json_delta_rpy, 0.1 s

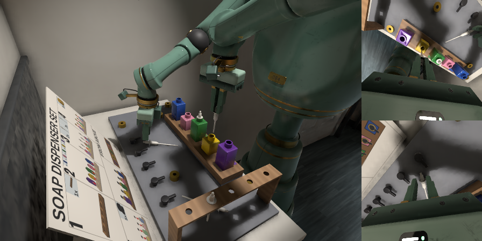R 499 -186 60, 6 -4 -100, -51 -86 0, 23. L 334 -30 207, -1 1 -100, 34 -94 -1, 8. Base. Camera 687 368 493, -42 -73 -54, -88 48 4

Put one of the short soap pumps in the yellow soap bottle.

{"left": {"position": {"x": -0.3, "y": -0.6, "z": -2.5}, "grip": 0.00}}
